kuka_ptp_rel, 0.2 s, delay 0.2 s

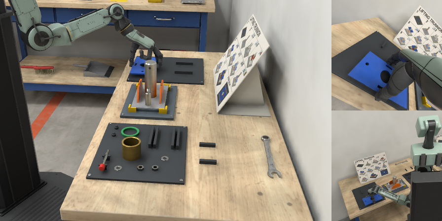R joints -68 6 96 -25 -75 43, 336 467 882, 0 0 -100, 90 44 0, 103, tips 19 -4 149, 31 118 150, 8 118 150, -13 48 73. Torso joints 761. Base. Camera 1238 -874 1512, -45 76 -47, 86 51 1

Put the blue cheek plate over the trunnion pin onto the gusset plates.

PTP_REL {A1 0.13, A2 0.24, A3 1.25, A4 0.20, A5 -1.29, A6 -0.74}
GRIP(87.6)
SET_ring({ring_x 0.0, ring_y 0.9, ring_z -2.0})
